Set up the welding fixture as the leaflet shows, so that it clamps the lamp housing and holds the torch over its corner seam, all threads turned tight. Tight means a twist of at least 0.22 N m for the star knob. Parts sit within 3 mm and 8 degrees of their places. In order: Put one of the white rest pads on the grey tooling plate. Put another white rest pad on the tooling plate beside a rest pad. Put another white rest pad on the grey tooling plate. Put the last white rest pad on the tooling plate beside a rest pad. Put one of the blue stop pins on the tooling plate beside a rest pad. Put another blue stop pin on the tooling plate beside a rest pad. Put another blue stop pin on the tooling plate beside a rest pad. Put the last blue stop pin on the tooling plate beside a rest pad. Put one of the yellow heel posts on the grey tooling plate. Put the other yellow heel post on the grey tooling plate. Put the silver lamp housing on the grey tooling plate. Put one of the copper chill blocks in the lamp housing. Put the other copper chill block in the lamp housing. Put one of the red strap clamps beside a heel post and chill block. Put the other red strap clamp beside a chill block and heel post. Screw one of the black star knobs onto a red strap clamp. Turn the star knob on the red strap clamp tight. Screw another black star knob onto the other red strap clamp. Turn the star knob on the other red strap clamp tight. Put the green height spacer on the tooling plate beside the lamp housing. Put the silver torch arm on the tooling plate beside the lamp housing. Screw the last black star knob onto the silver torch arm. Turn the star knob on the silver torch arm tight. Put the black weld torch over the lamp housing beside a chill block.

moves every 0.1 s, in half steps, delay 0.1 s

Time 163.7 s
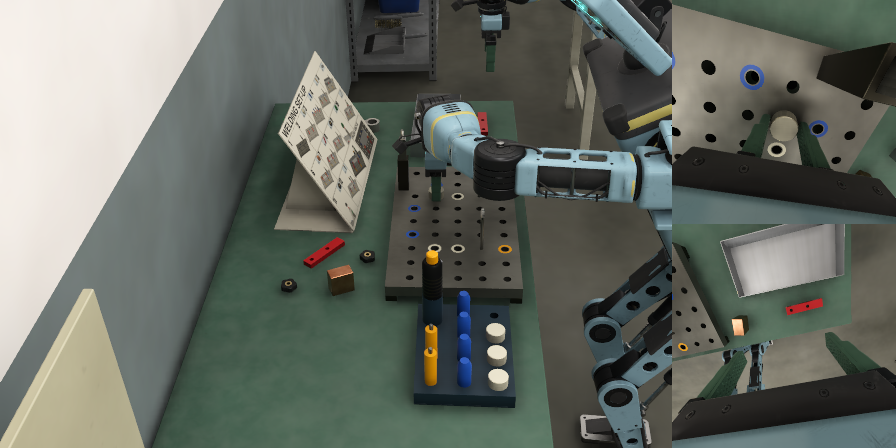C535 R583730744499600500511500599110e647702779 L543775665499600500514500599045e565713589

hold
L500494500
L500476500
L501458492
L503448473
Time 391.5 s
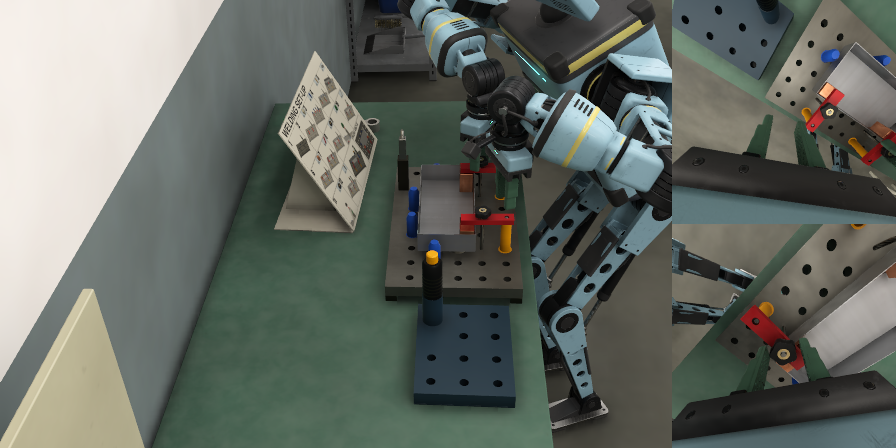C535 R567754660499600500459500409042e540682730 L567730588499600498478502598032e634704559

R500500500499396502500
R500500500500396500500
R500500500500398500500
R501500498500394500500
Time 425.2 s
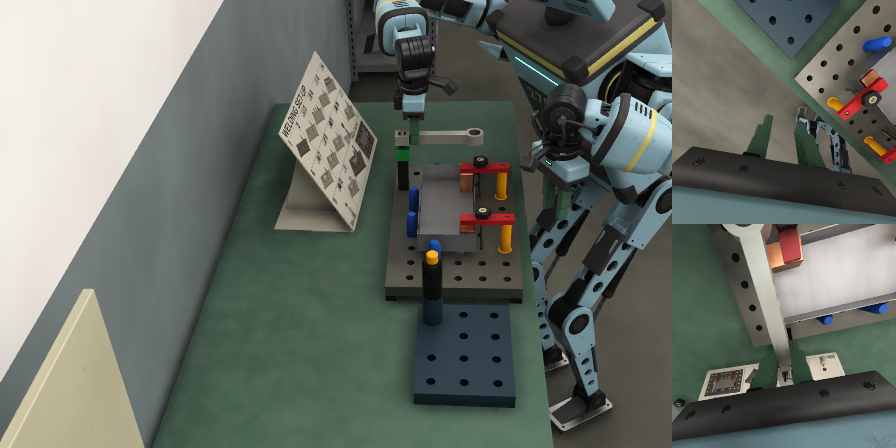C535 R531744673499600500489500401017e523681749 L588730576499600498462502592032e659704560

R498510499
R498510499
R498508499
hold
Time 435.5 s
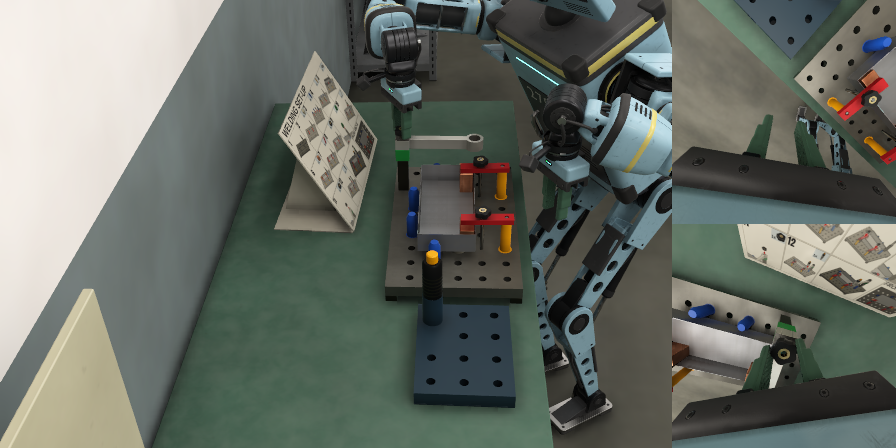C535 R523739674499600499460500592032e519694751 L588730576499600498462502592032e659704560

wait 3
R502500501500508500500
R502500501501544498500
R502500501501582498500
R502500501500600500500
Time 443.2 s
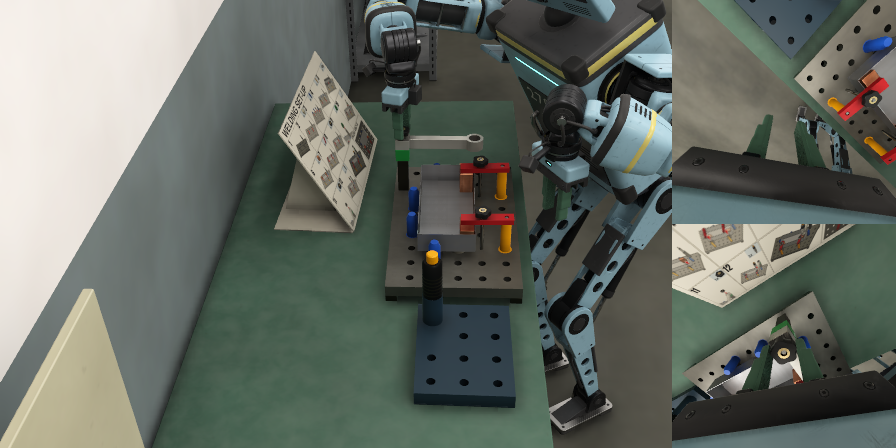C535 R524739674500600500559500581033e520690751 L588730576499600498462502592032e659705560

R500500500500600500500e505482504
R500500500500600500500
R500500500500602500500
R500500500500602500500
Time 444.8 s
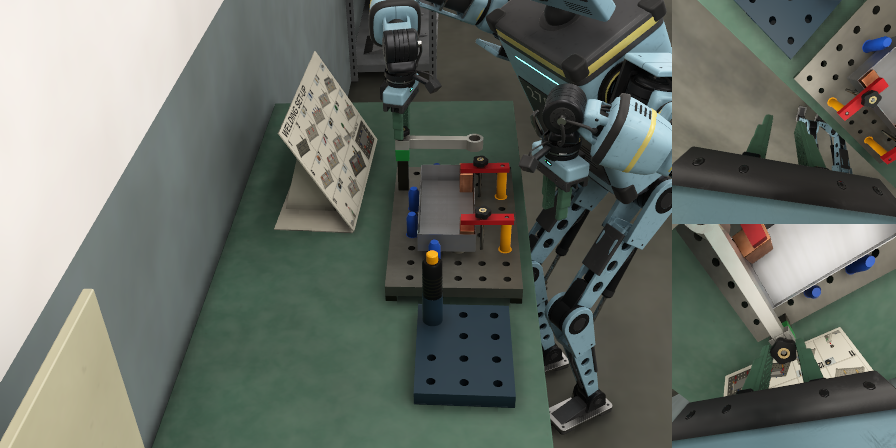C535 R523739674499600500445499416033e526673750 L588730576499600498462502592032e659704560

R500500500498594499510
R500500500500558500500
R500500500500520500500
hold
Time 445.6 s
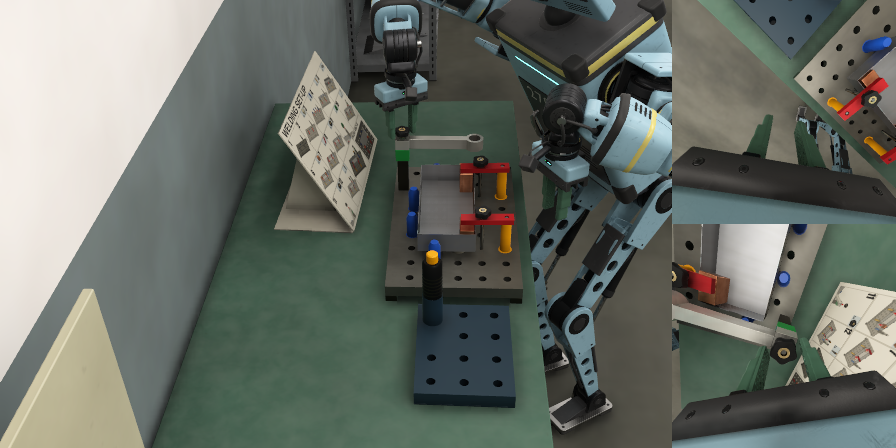C535 R524739674499600500412499453043e527671750 L588730576499600498462502592032e659704560

R500500500500402500500
R500500500502398501500
R498500499502400501500
R500500500500398500500
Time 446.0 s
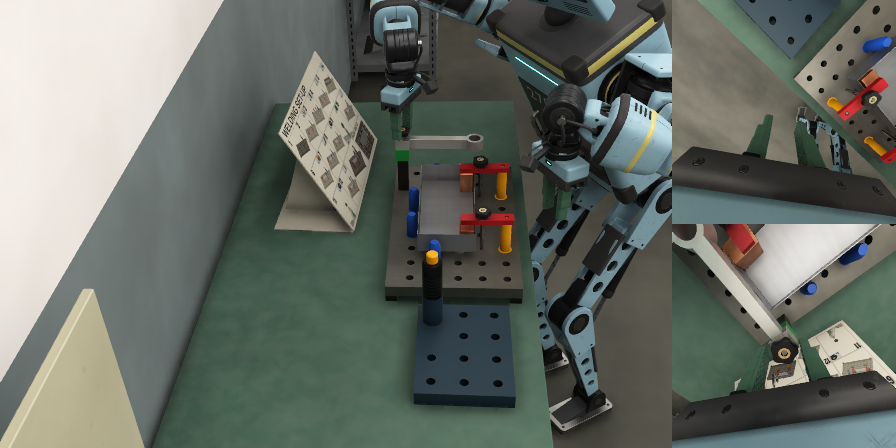C535 R524739674498600499468499405043e525677751 L588730576499600498462502592032e659705560

R500500500500398500500e491518505
R501502498500398500500
R501500498500400500500
R500500500499400502500
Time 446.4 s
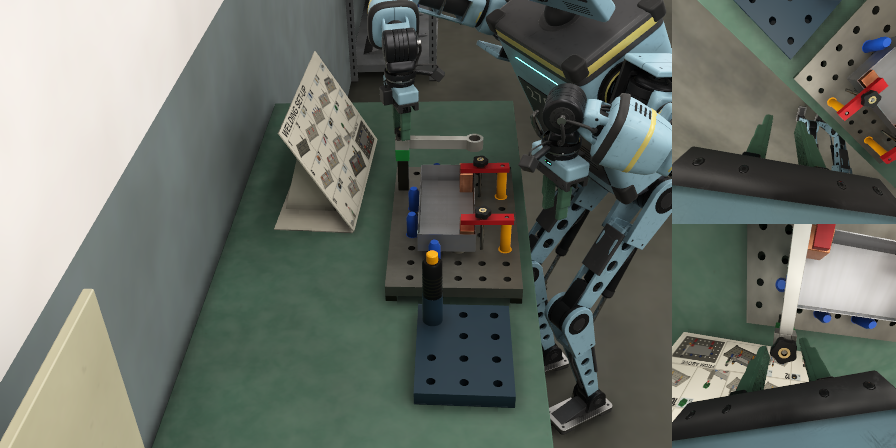C535 R524739674499600499543499410043e523681752 L588730576499600498462502592032e659704560

R500500500499398502500
R500500500500400500500e496512500
R500502500502398501500
R502500501500398500500
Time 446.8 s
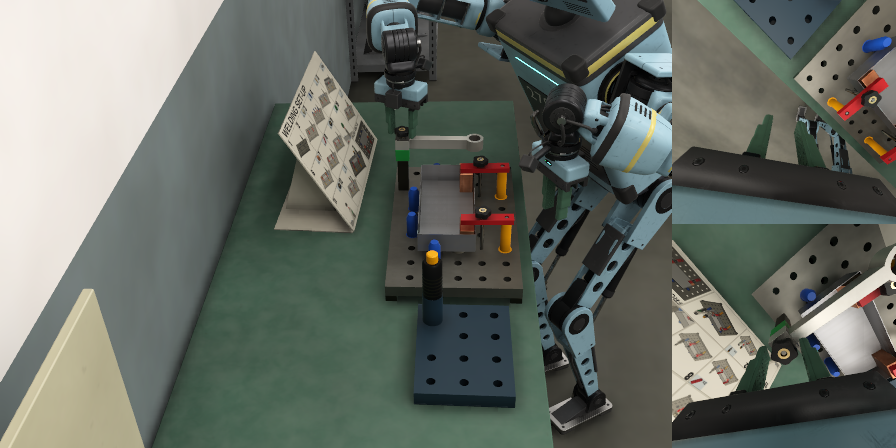C535 R523739674500600499594500465043e521685752 L588730576499600498462502592032e659704560

R502502501500398500500
R500500500500400500500
R500500500500400500500e497510497
R500500500499398502500
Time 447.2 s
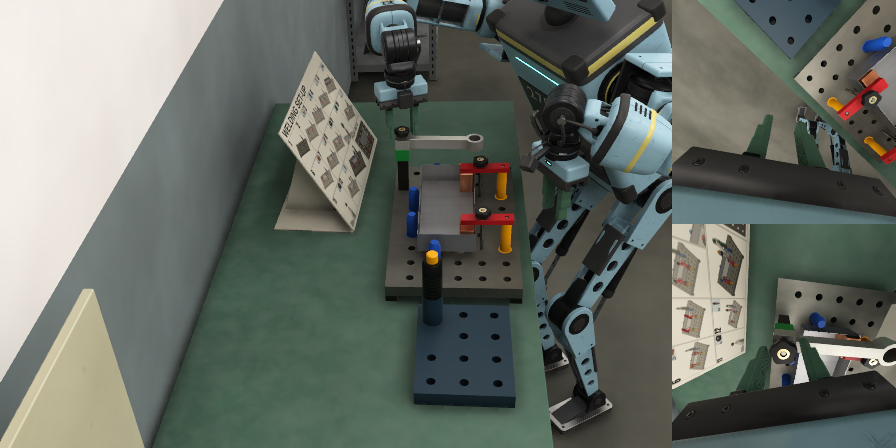C535 R524739674500600499591500541043e520689751 L588730576499600498462502592032e659704560

R500500500499398502500
R500502500502398501500
R500500500502398501500
R500500500500400500500
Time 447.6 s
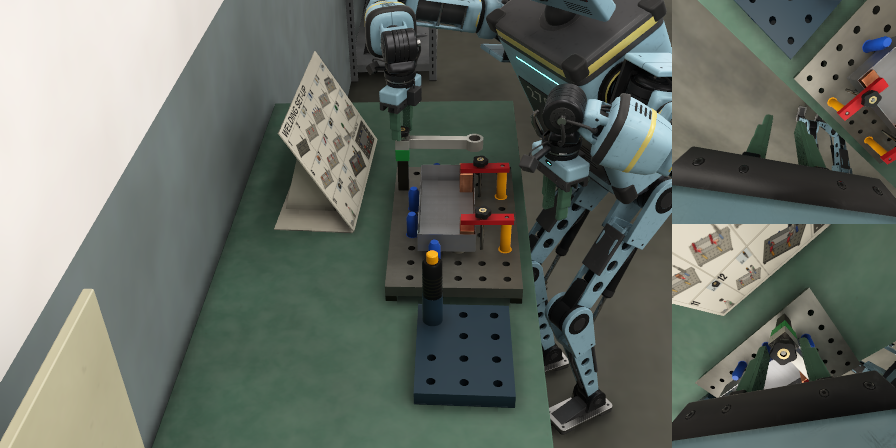C535 R524739674500600500536500593043e519693751 L588730576499600498462502592032e659704560

R500500500500400500500e496510498
R500502500502398501500
R500500500500398500500
R500500500500408500500e499504497
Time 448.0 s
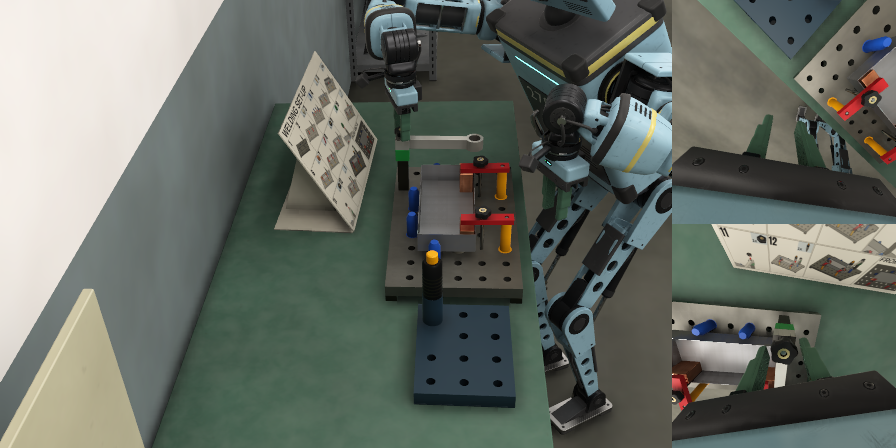C535 R524740674499600500461500592043e518696750 L588730576499600498462502592032e659704560

R500500500500442500500
R500498500500480500500
hold
R500500500500500500478
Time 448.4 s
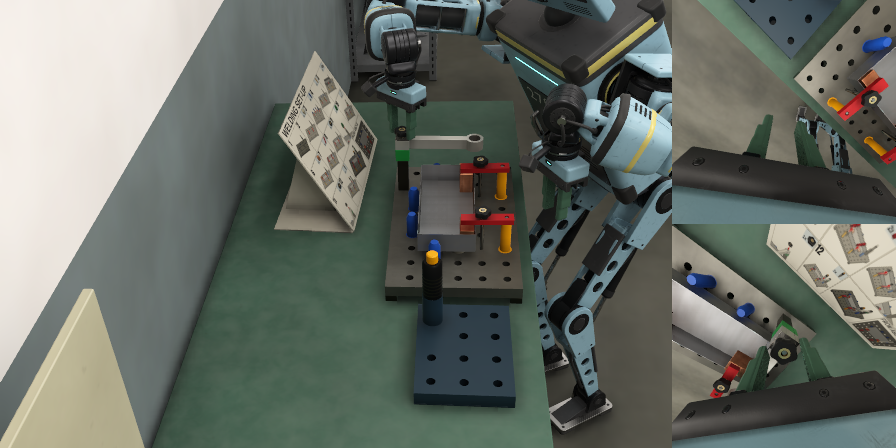C535 R524739674500600500431500573043e519695750 L588730576499600498462502592032e659705560

hold
hold
hold
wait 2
R500502500500544500500
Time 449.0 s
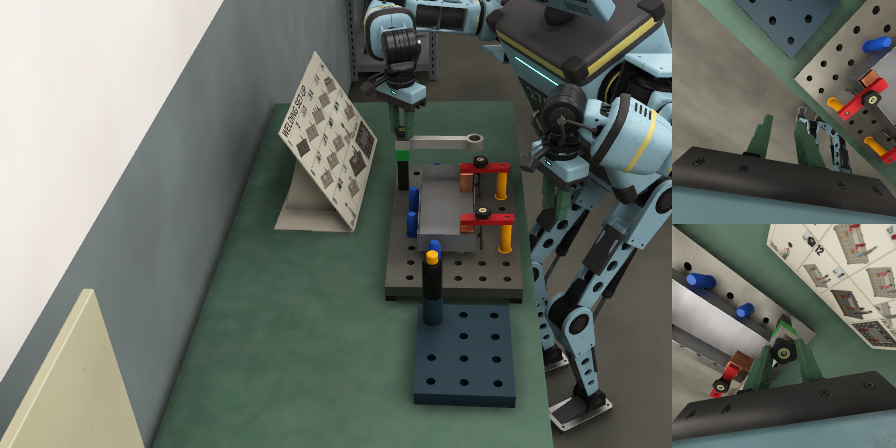C535 R523739674499600500431500573032e519695750 L588730576499600498462502592032e659705560

R500502500500586500500
R500502500500600500500
R500502500500602500500
R500502500500602500500e504484502
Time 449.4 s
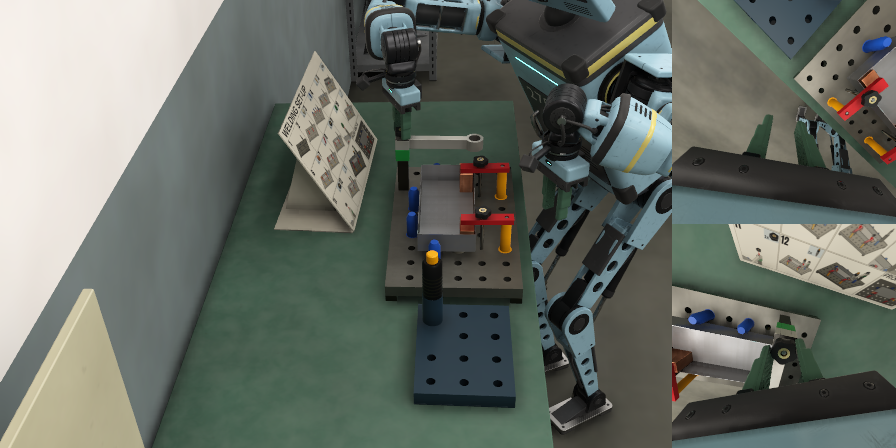C535 R523739674500600500485500599032e519694750 L588730576499600498462502592032e659705560

R500502500500602500500
R500502500500600500500
R500500500498600499500
R500500500498602499500e504484506
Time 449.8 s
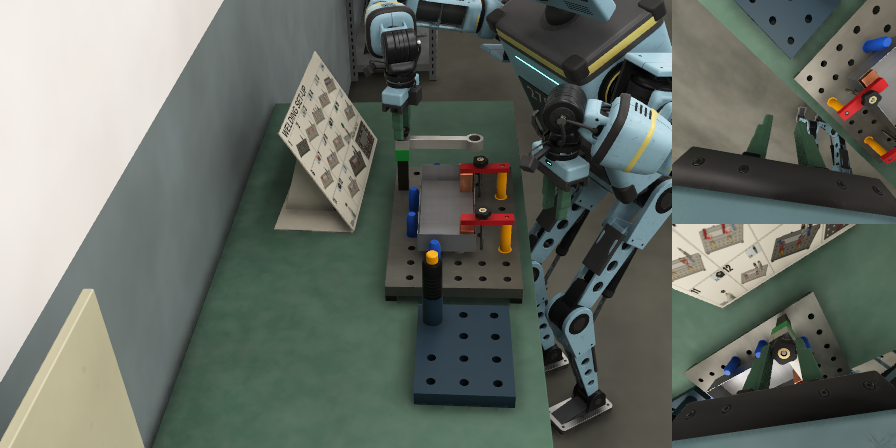C535 R523739674500600500559500581032e519691751 L588730576499600498462502592032e659704560

R500500500500600500500
R500500500500600500500
R500500500498602499500
R500500500498602499500e505482502
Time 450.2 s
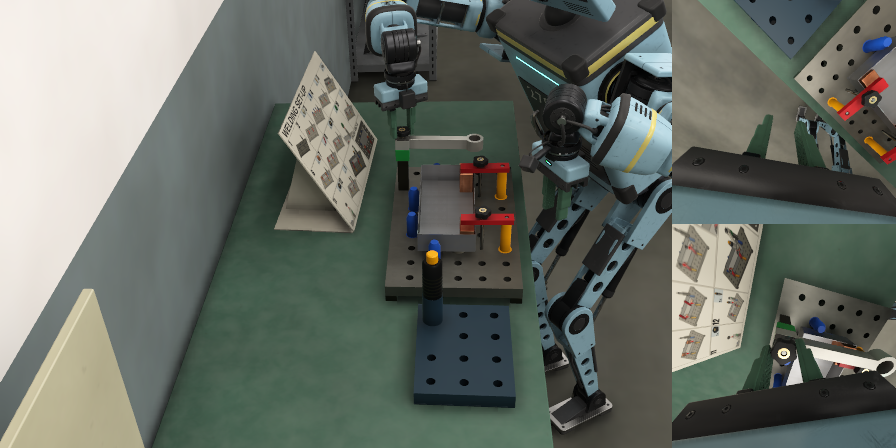C535 R523739674500600499599500517032e520688751 L588730576499600498462502592032e659704560

R500500500500600500500
R500500500500602500500
R500500500498602499500e508476501
R500500500498600499500
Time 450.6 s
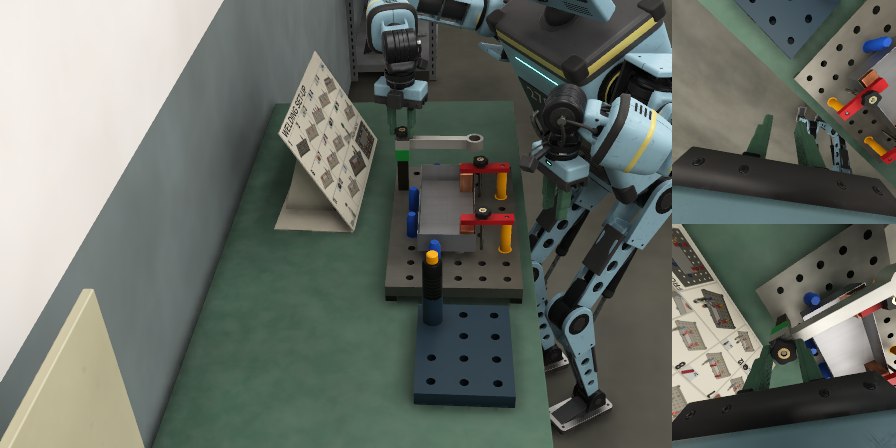C535 R523739674499600499582500443032e522683752 L588730576499600498462502592032e659704560

R500500500498600499500
R500500500498602499500
R500500500498602499500
R500500500498602499500e511476500
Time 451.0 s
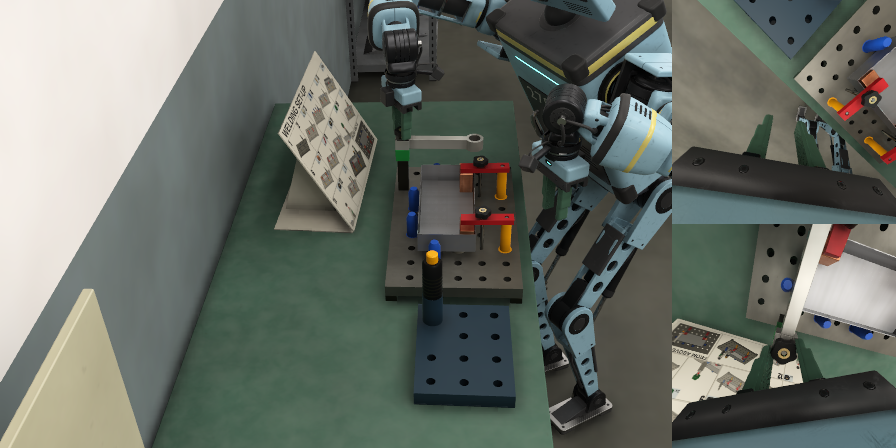C535 R523740674498600499519500402032e524679751 L588730576499600498462502592032e659704560

R500500500498600499500
R500500500498600499500
R500500500498600499500
R500500500498600499500
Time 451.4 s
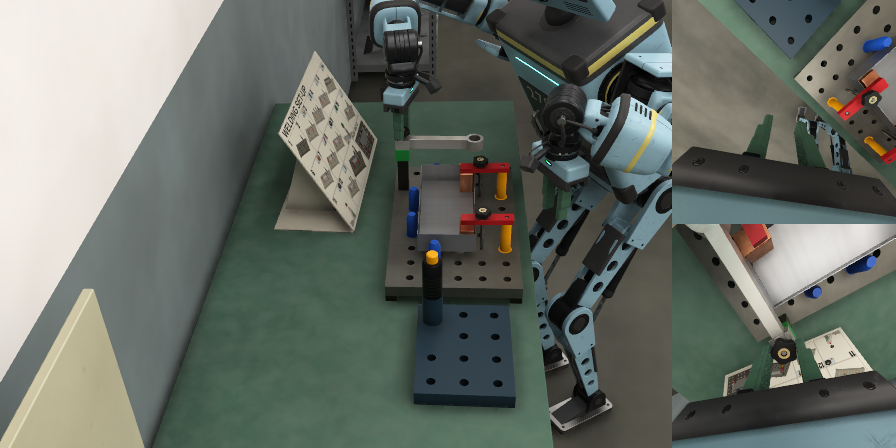C535 R524740674498600500445499416032e526674750 L588730576499600498462502592032e659704560

R500500500497594501511e514474498
R500500500497560501500
hold
R498500499498504499500
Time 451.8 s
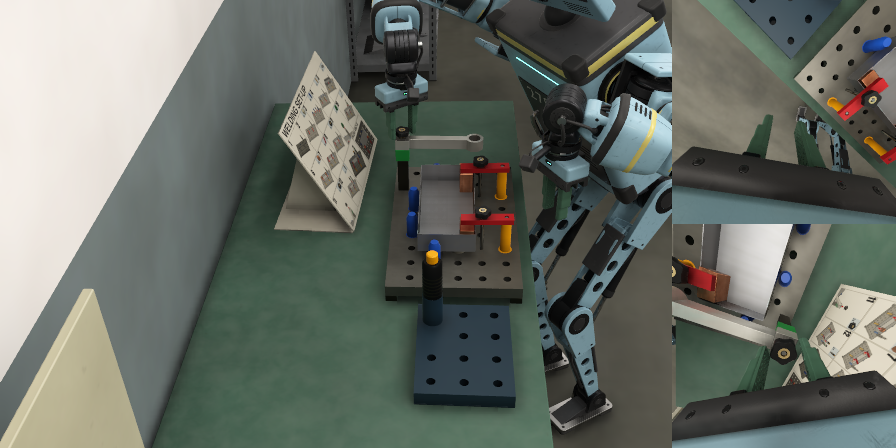C535 R524740674498600500410498457043e528670750 L588730576499600498462502592032e659704560

R498500499
hold
hold
R500500500502456501500
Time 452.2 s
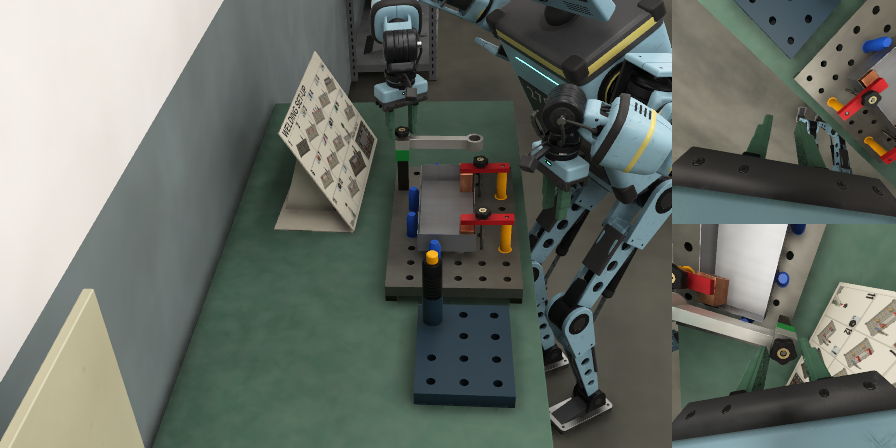C535 R523740674499600499409498458043e528671750 L588730576499600498462502592032e659704560

R500500500502414501500
R500500500500398500500
R500500500500398500500
R500500500500400500500e491518505
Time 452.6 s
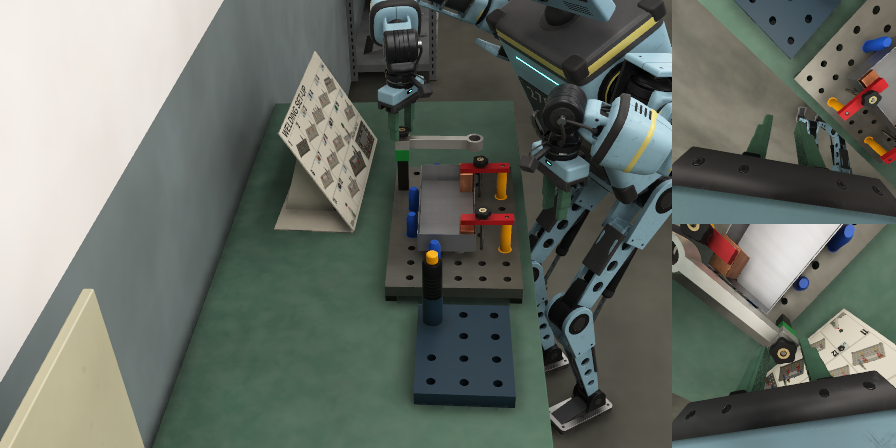C535 R523740674499600499451499413043e525676751 L588730576499600498462502592032e659704560

R500500500500400500500
R500502500499398502500
R500500500499398502500
R500500500502400501500
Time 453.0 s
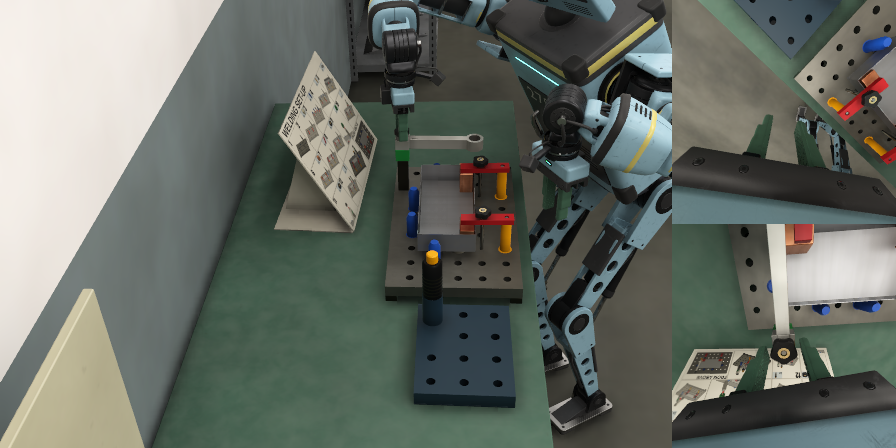C535 R523740674499600498525499403043e523681752 L588730576499600498462502592032e659705560

R501500498502400501500e494516499
R500502500500400500500
R502500501500398500500
R502502501500398500500
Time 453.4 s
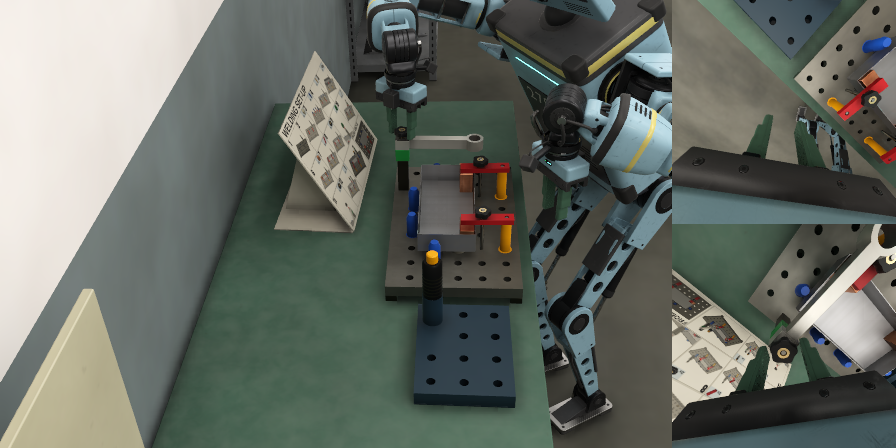C535 R524740674500600499585500448043e521685752 L588730576499600498462502592032e659704560

R500500500500398500500e496512498
R500500500500400500500
R500500500500400500500
R500500500500400500500
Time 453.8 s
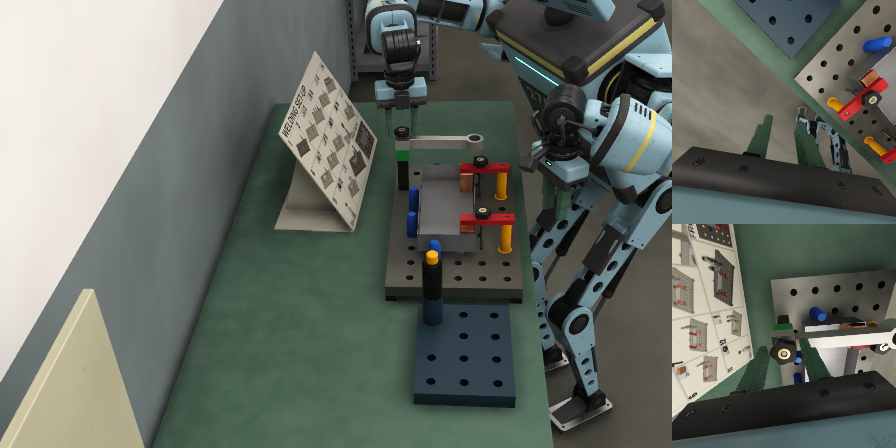C535 R524740674500600499597500523043e520689751 L588730576499600498462502592032e659705560

R500500500499398502500
R500500500500398500500e498508495
R500500500502400501500
R500500500500398500500
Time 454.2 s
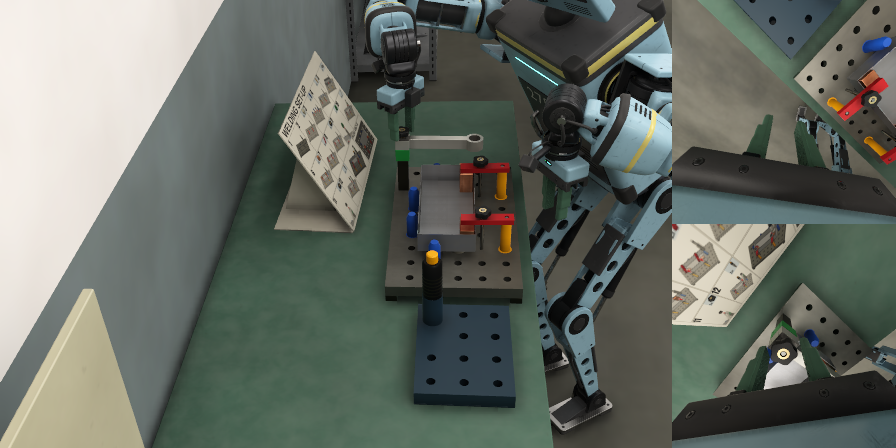C535 R523739674500600500554500584043e519691751 L588730576499600498462502592032e659704560

R502502501500400500500
R500500500499400502500
R500502500500398500500e498506499
R500500500502398501500
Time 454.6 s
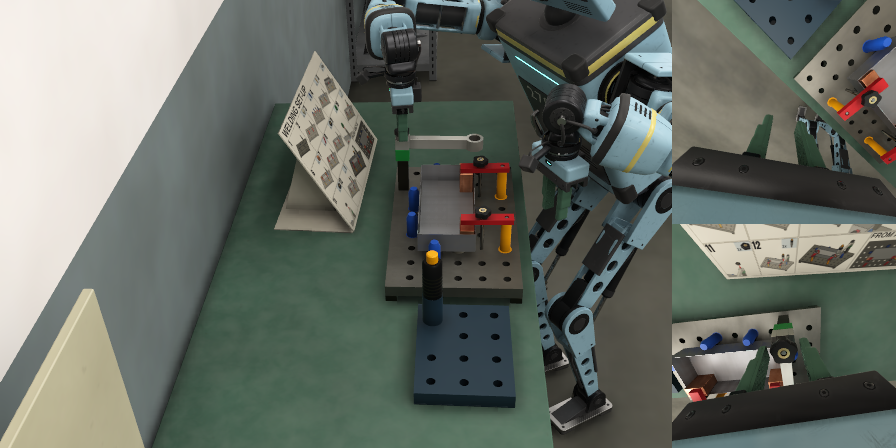C535 R524740674500600500479500598043e519695751 L588730576499600498462502592032e659704560

R500498500502408501500
R500500500500444500500
R500502500500480500500
R500500500
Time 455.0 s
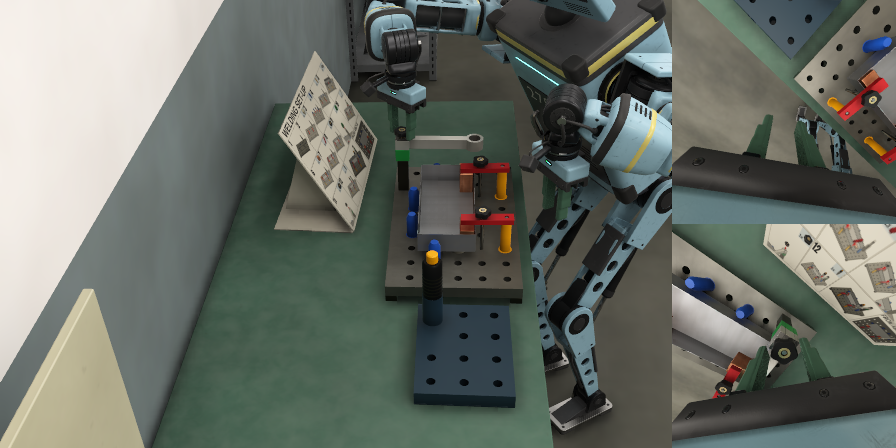C535 R524740674499600500432499573043e518696750 L588730576499600498462502592032e659704560

R500500500500500500478
hold
R500500500
hold
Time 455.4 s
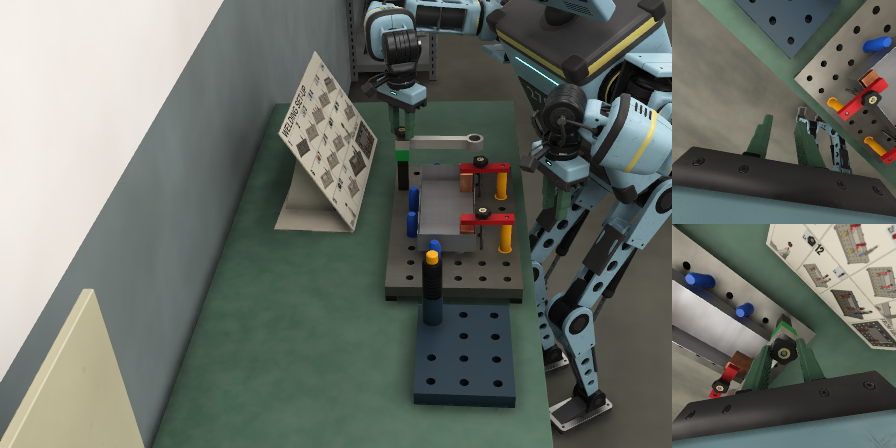C535 R524740674499600500431499573033e518696750 L588730576499600498462502592032e659704560

hold
hold
R500500500500544500500
R500500500500586500500
R500500500500602500500
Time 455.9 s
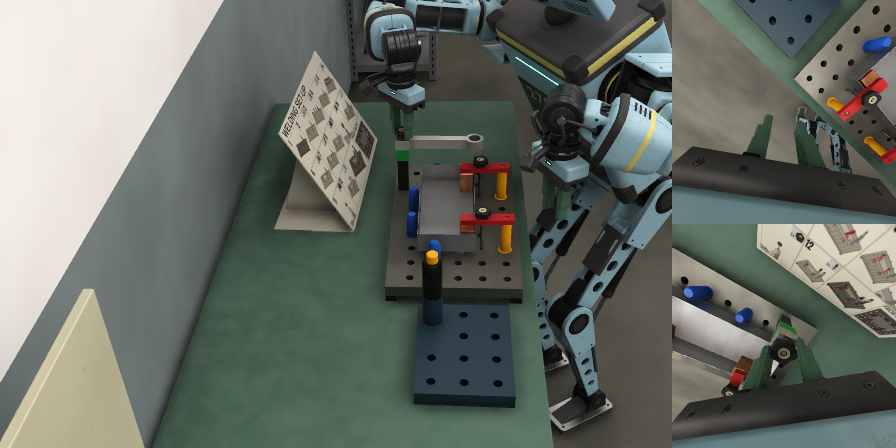C535 R524740674499600500458499591033e519695750 L588730576499600498462502592032e659704560

R500500500500602500500e501486503
R500500500498602499500
R500500500498600499500
R500500500500600500500e504484506
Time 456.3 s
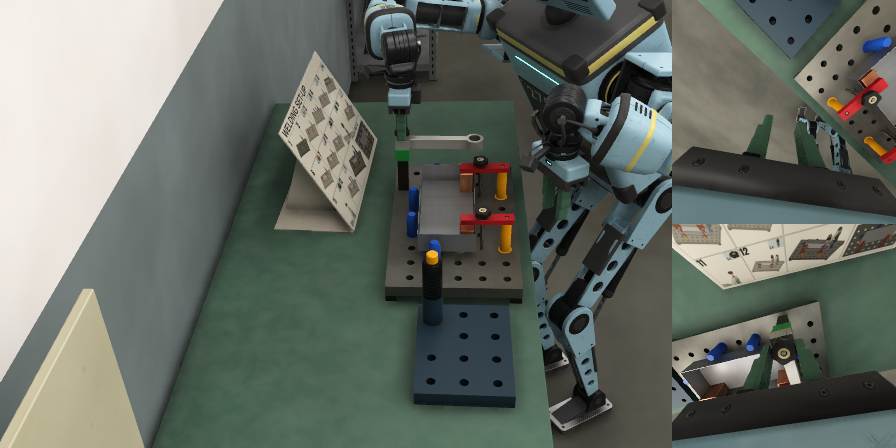C535 R524740674500600500533500594033e519693751 L588730576499600498462502592032e659704560

R500500500500600500500
R500500500498602499500
R500500500498602499500
R500500500500602500500e505480502
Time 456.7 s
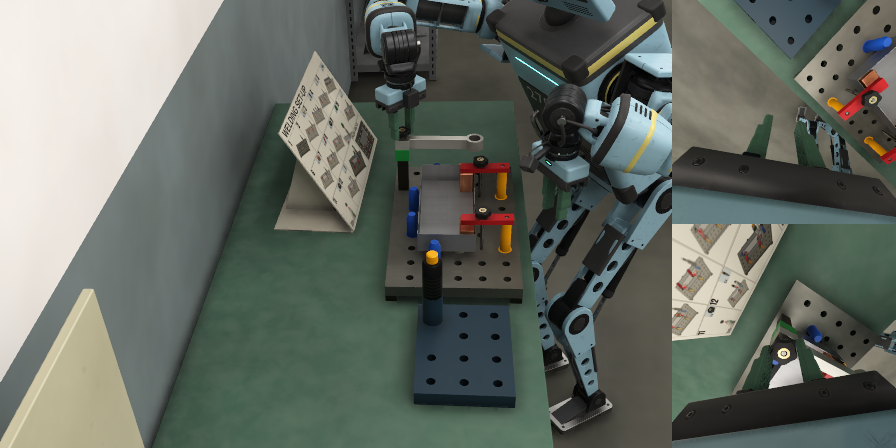C535 R524740674500600499590500544033e520690751 L588730576499600498462502592032e659705560

R500500500500602500500
R500500500500600500500
R500500500500600500500
R500500500500600500500e507478503
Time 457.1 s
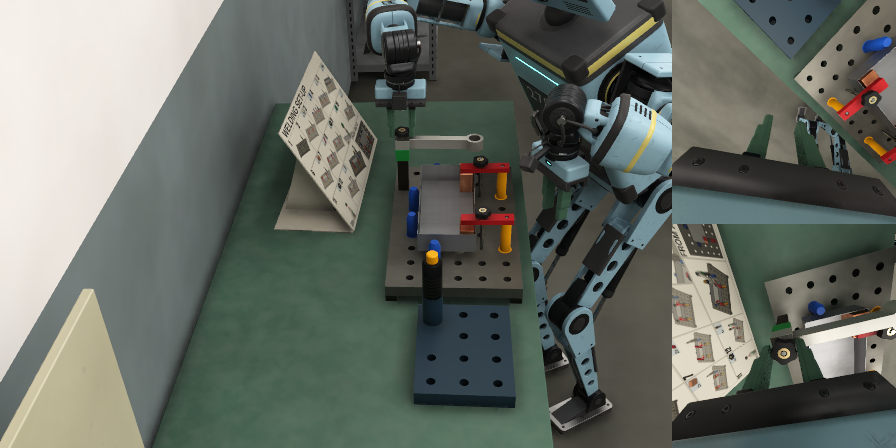C535 R523740674500600499595500469033e521686751 L588730576499600498462502592032e659704560

R500500500500600500500
R500500500498602499500
R500500500498600499500
R500500500498600499500e509478500
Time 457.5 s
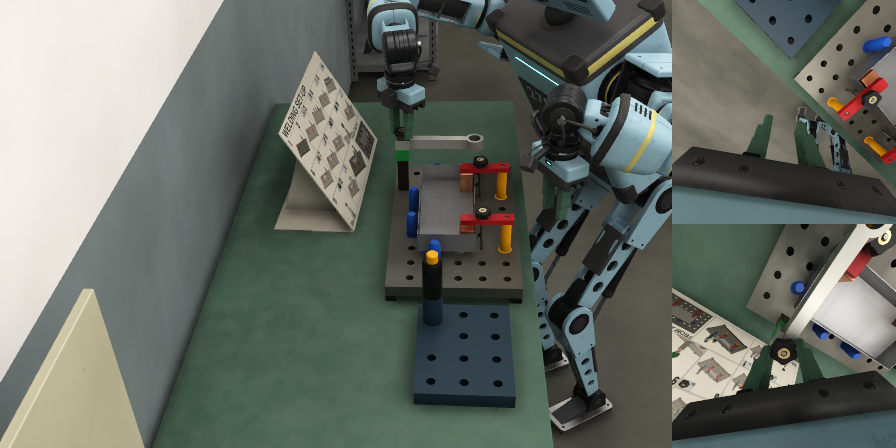C535 R523740674499600499547500412033e522682752 L588730576499600498462502592032e659705560

R500500500498602499500
R500500500498602499500
R500498500498600499500
R500498500498600499500
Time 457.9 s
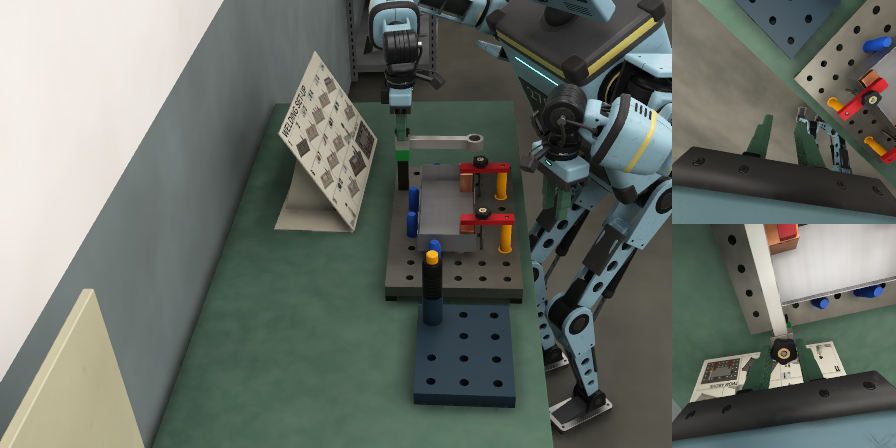C535 R523740674498600499481499402033e524678751 L588730576499600498462502592032e659705560

R500498500498602499500e514472498
R500498500498602499500
R500498500498594499510
R500498500497558501500
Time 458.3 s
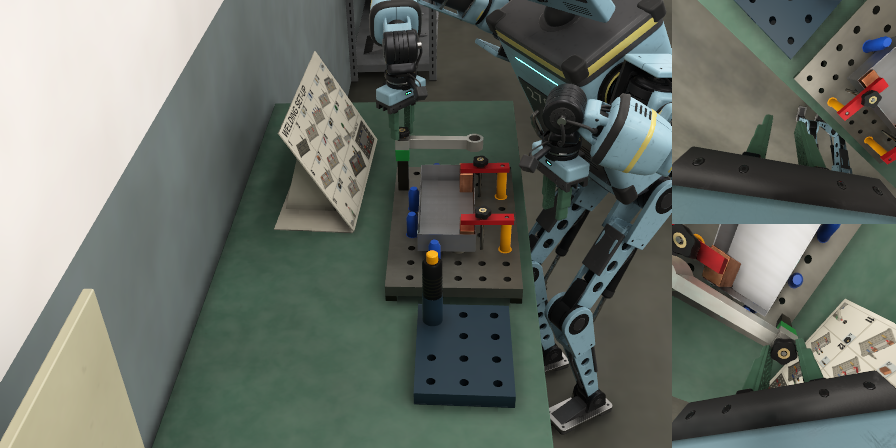C535 R524740674499600500414499449037e527672750 L588730576499600498462502592032e659705560

R500498500499520502500
hold
hold
hold
R500502500500456500500
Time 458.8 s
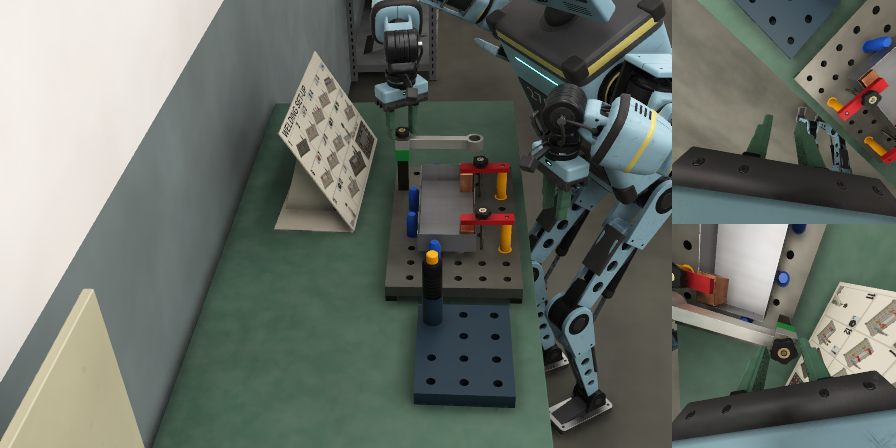C535 R523740674498600500410498457043e528671750 L588730576499600498462502592032e659705560

R500502500500414500500
R500500500500400500500
R500500500500400500500
R500500500502400501500e491518500
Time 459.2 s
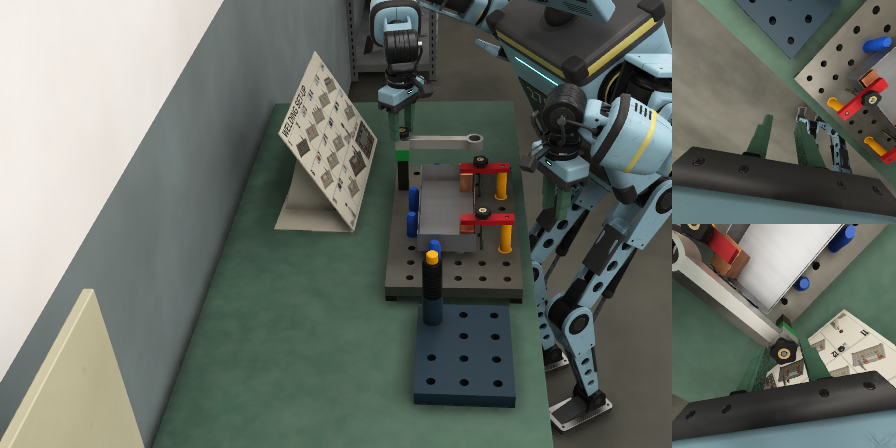C535 R524740674499600499451498413043e525677751 L588730576499600498462502592032e659705560

R500500500502398501500
R500500500500398500500
R500502500500400500500
R500500500499398502500e494516499
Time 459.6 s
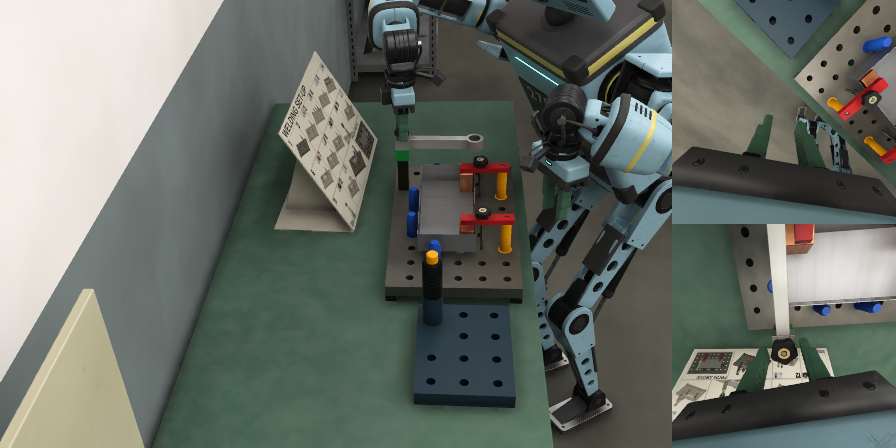C535 R523740674499600499525499403043e523682752 L588730576499600498462502592032e659705560

R500500500500398500500
R500500500500400500500
R500500500500400500500
R500500500500398500500e496512500
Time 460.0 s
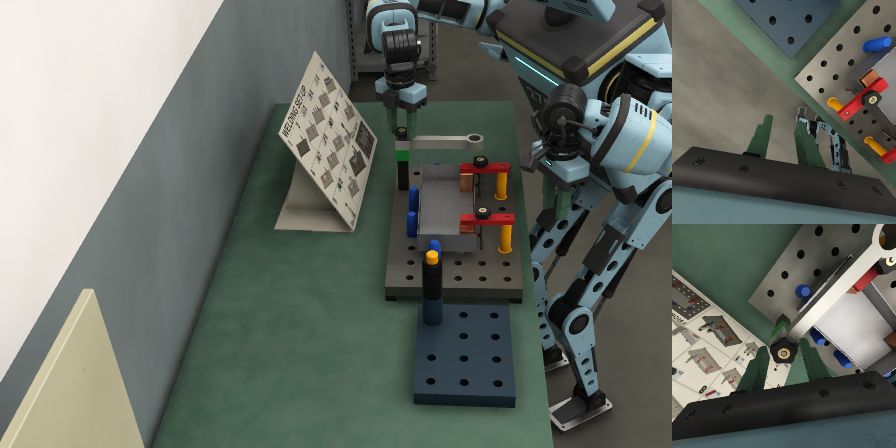C535 R524740674500600499586500448043e521686752 L588730576499600498462502592032e659705560

R500502500499400502500
R503500499499400502500
R502502501502398501500
R500500500502398501500
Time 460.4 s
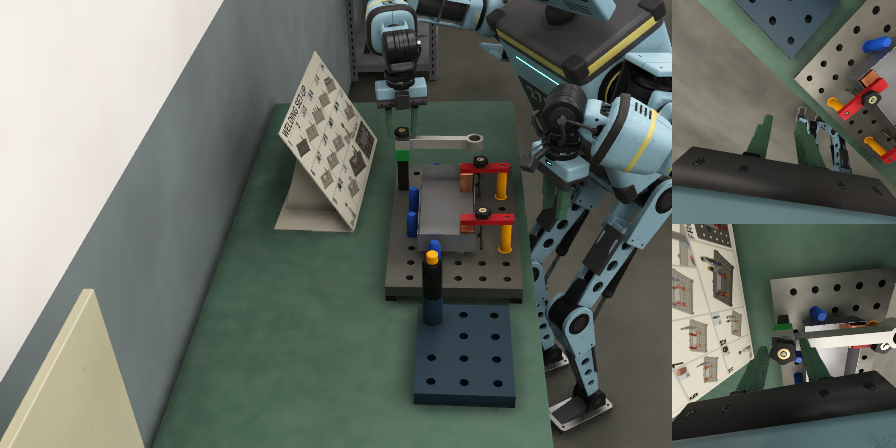C535 R524740674500600499597501522043e520689751 L588730576499600498462502592032e659704560

R500500500500398500500
R500500500500398500500e498508499
R500500500500398500500
R500500500500400500500
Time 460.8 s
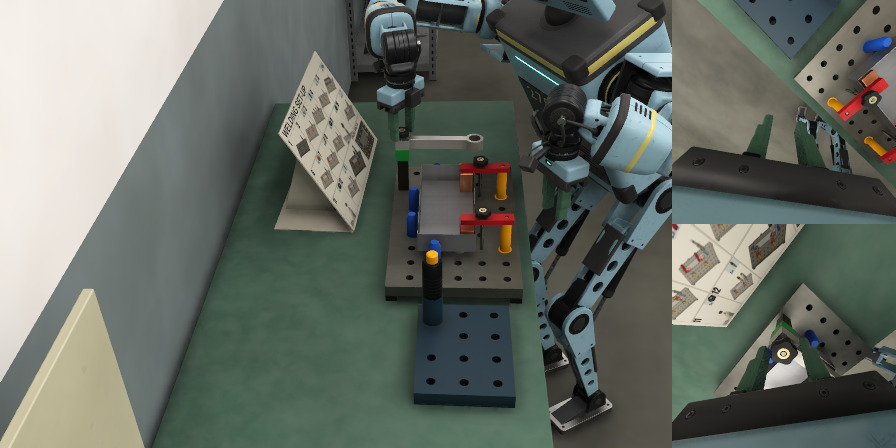C535 R524740674500600499554501584043e519692751 L588730576499600498462502592032e659705560

R500500500500398500500
R500500500500398500500
R500500500502400501500e499506497
R500500500502400501500
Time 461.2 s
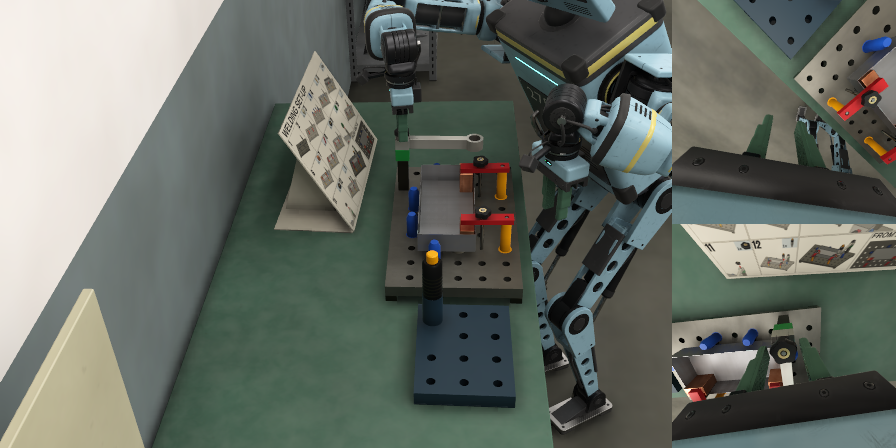C535 R524740674500600500489500599043e519695751 L588730576499600498462502592032e659705560

R500500500500406500500
R500502500500442500500
R500500500500480500500
hold
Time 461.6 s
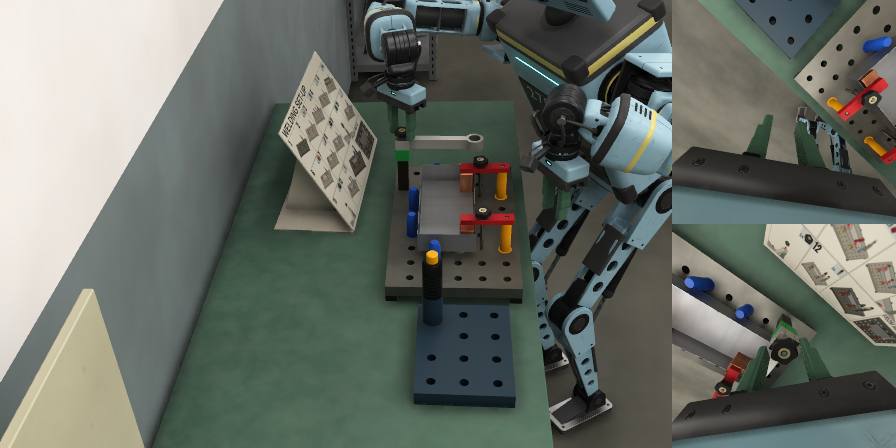C535 R524740674499600500432499573043e518697750 L588730576499600498462502592032e659704560

R500500500500500500478
hold
hold
hold
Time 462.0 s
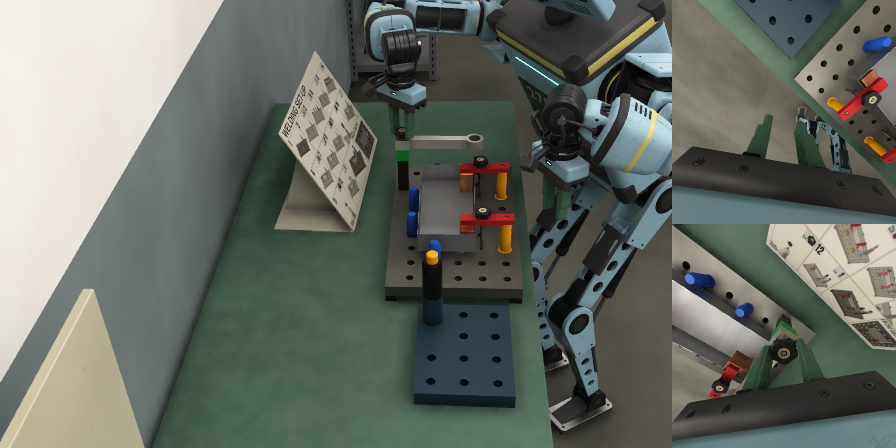C535 R524740674500600500431500573032e518697750 L588730576499600498462502592032e659704560

hold
hold
R500500500500544500500
R500500500500586500500
R500500500500600500500e502484505
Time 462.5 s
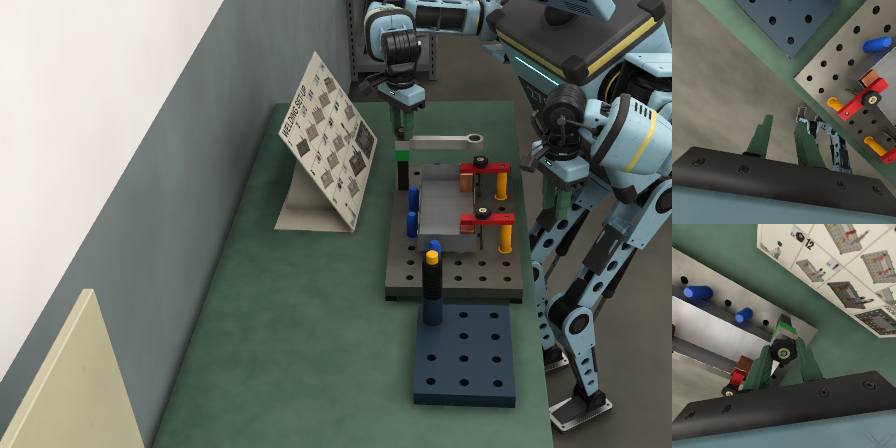C535 R524740674500600500458500591032e518696750 L588730576499600498462502592032e659704560

R500500500500600500500
R500500500500602500500
R500500500500602500500
R500500500500600500500e504484502
